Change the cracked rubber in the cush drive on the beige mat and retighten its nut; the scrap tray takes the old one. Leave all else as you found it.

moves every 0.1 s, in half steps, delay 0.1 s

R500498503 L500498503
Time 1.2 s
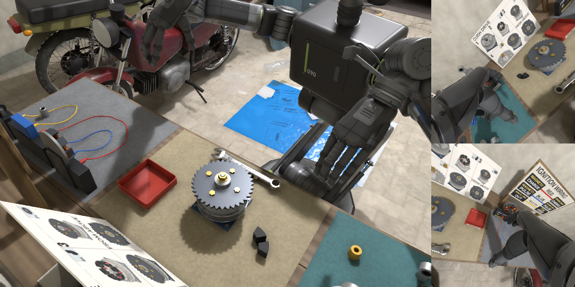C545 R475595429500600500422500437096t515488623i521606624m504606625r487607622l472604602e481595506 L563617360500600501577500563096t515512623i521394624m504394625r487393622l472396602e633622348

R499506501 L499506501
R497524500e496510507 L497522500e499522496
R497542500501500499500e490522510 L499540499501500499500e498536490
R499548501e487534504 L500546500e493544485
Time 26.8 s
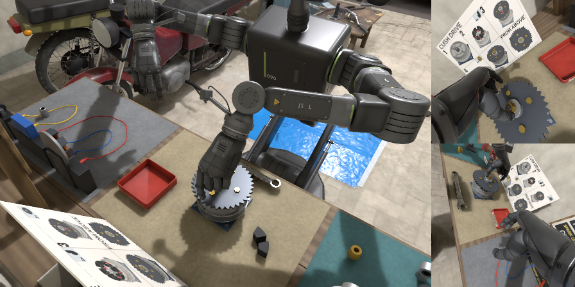C545 R459630439500600500514500401057t515511624i524583626m506583625r490540566l479539560e439612533 L499647368499600501559500580056t511504623i515411625m506457574r490460566l479461560e593602376

L480496491t505493501
L485498483t504491501
L494498478t500489501
L506498475t498490500
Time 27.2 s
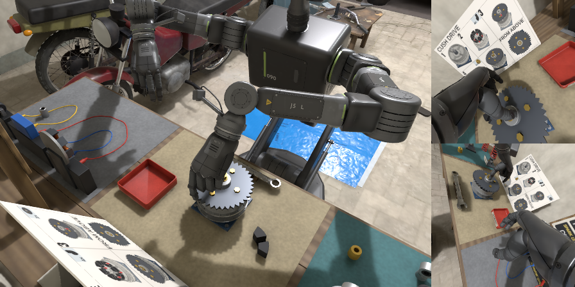C545 R458630439500600500514500401057t515511624i524583626m506583625r490540566l479539560e439612533 L495647366499600501559500580050t520499624i515411625m506457574r490460566l479461560e590602377

L519498477t496492500
L526498482t495496500e521496497
L528498492t495500500
L526496501t496503500
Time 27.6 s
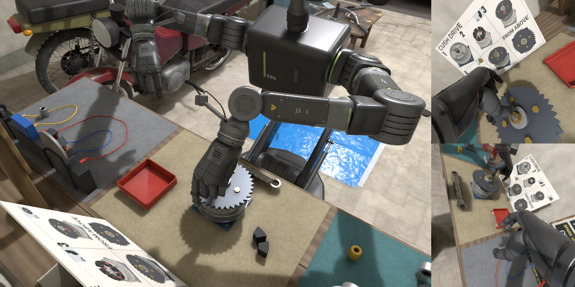C545 R459630439500600500514500401057t515511624i524583626m506583625r490540566l479539560e439612533 L498646362499600501559500581041t515490624i515411625m506457574r490460566l479461560e594602376

L524498509t498504500
L516498516t499506500
L507498519t500505500
L494498522t501504500
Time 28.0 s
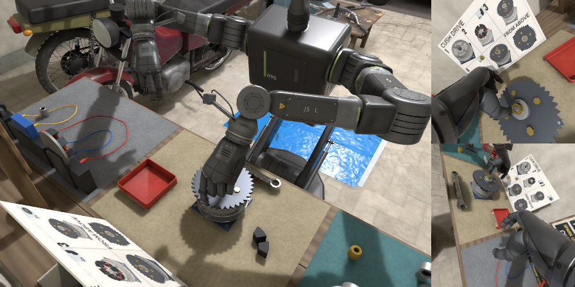C545 R459630439500600500514500401057t515511624i524583626m506583625r490540566l479539560e439612533 L502647364499600500559500581044t511493624i515411625m506457574r490460566l479461560e596602375

L488496523t503504500
L482496520t506505500
L477494516t509503500
L474494506t511500501
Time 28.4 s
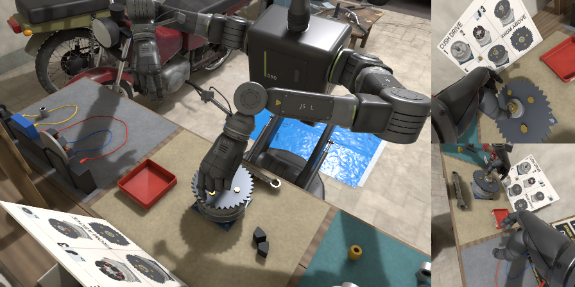C545 R459630439500600500514500401057t515511624i524583626m506583625r490540566l479539560e439612533 L500647367500600501560500580052t506501623i515411625m506457574r490460566l479461560e594601376

L474496499t513496501
L478498487t515492502
L487500478t509488501
L502500476t502490501
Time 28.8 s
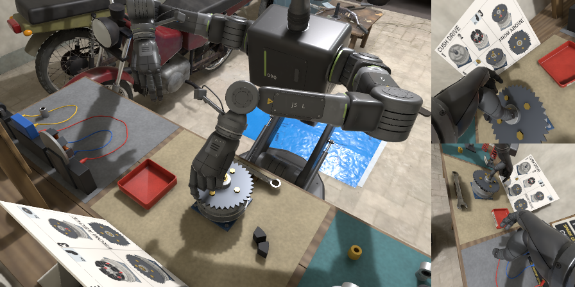C545 R458630440500600500514500401057t515511624i524583626m506583625r490540566l479539560e439612533 L495647366500600501560500580049t521497624i515411625m506457574r490460566l479461560e590602377

L514498480t496497500
L525496487t494501500
L526498494t493503500
L527500502t493506500
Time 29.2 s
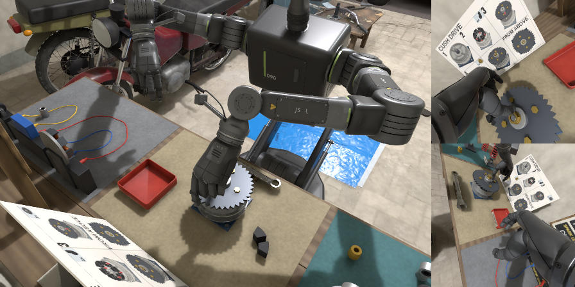C545 R458630439500600500514500401057t515511624i524583626m506583625r490540566l479539560e439612533 L498646362499600501559500581040t520489625i515411625m506457574r490460566l479461560e593603376

L526500508t493509499
L519500516t494511499
L512498523t498512499e505492501
L499498526t501509499
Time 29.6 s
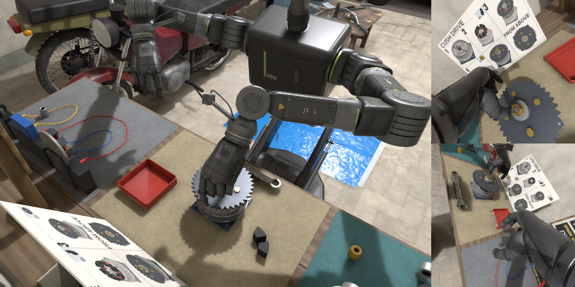C545 R459630439500600500514500401057t515511624i524583626m506583625r490540566l479539560e439612533 L501647364499600501559500581049t510497624i515411625m506457574r490460566l479461560e596602375

L492498521t503505499
L491498512t504502500
Lt504498500
Lt503496501
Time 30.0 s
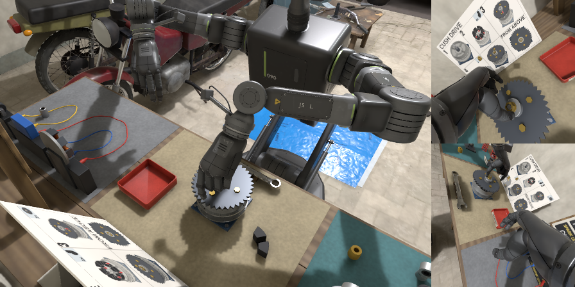C545 R459630439500600500514500401057t515511624i524583626m506583625r490540566l479539560e439612533 L500647367499600501559500580054t513502623i515411625m506457574r490460566l479461560e594601376

Lt504495501
Lt504494501
L497498502t504493501
L487498505t503492501
L480498505t504491501
L476498498t504489501
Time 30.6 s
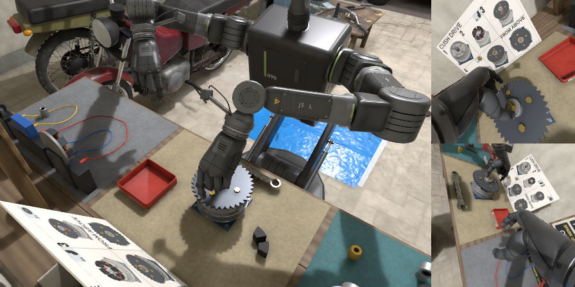C545 R459630439500600500514500401057t515511624i524583626m506583625r490540566l479539560e439612533 L499647368499600501560500580054t514502624i515411625m506457574r490460566l479461560e592601376

L481498488t503488500
L490498480t501488500
L503498477t499493500
L511498479t498502500
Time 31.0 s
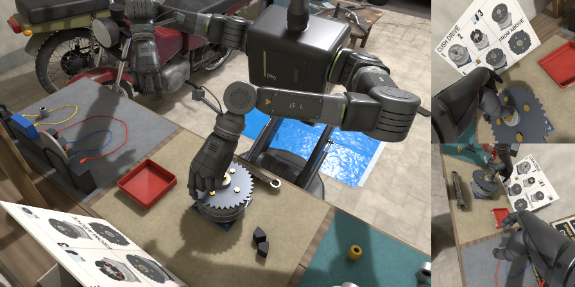C545 R458630439500600500514500401057t515511624i524583626m506583625r490540566l479539560e439612533 L495647366500600501559500580042t518490624i515411625m506457574r490460566l479461560e590602377

L518498483t497506500
L522498489t496507500
L524498497t497508500
L525500503t496509500
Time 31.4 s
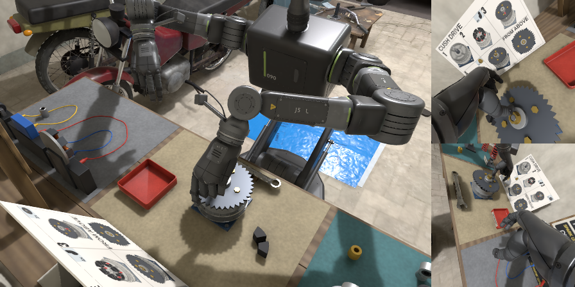C545 R458630439500600500514500401057t515511624i524583626m506583625r490540566l479539560e439612533 L498646362499600501559500581041t517489624i515411625m506457574r490460566l479461560e593603376

L523500512t496511500
L517500520t498512499
L505498525t501511499e499490503
L494496525t503508499
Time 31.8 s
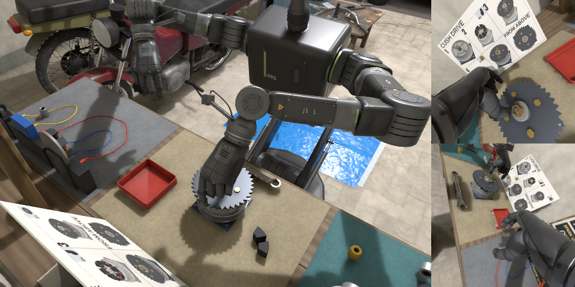C545 R459630439500600500514500401057t515511624i524583626m506583625r490540566l479539560e439612533 L501647364499600501559500581049t511498624i515411625m506457574r490460566l479461560e596602375

L486496520t503503500
L480496514t505499500
L478496506t507496501
L475496501t508494501
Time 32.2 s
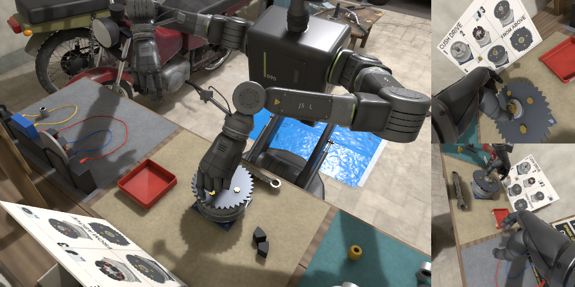C545 R459630439500600500514500401057t515511624i524583626m506583625r490540566l479539560e439613533 L499647367500600501560500580056t510505623i515411625m506457574r490460566l479461560e593601376

L478496490t507492501
L487498482t503490501
L501498478t500491500
L512498481t497495500
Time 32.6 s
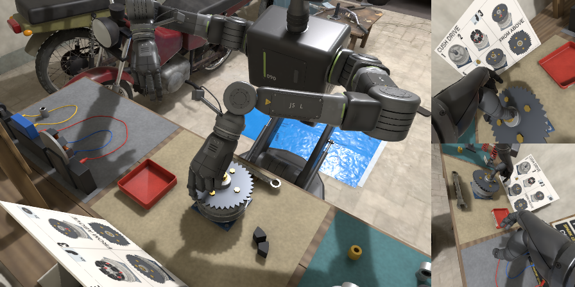C545 R458630439500600500514500401057t515511624i524583626m506583625r490540566l479539560e439613533 L495647365500600501559500580049t519497624i515411625m506457574r490460566l479461560e590602377

L521498485t496498500
L526498489t494501500
L526498496t495504500
L525500503t494507500
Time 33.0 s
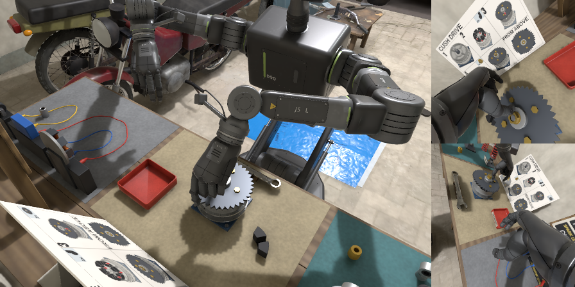C545 R458630439500600500514500401057t515511624i524583626m506583625r490540566l479539560e439613533 L498646362499600501559500581040t518489624i515411625m506457574r490460566l479461560e593602376

L522502513t495509500
L517502520t497510499
L507500524t500510499
L497498525t502509499
